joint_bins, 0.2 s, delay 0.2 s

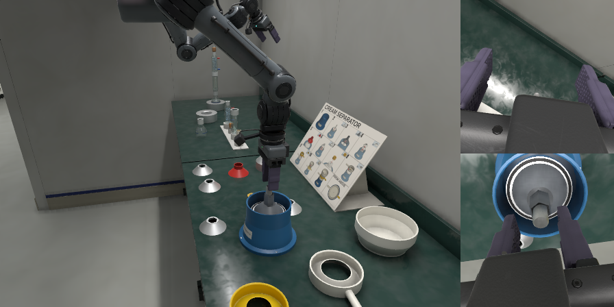R joints 13 76 -54 90 -49 -14 94, 294 -526 192, 0 0 -100, 0 -100 0, 43. L joints 16 22 -13 116 24 -94 14, 574 334 501, 61 25 -75, 40 -92 2, 94. Torso joints 768. Base. Camera 18 -1290 642, 19 89 -41, 98 -21 -2

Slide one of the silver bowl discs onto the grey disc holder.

137 115 131 125 114 117 141 118 128 128 128 128 128 128 128 255 128 128 128 128
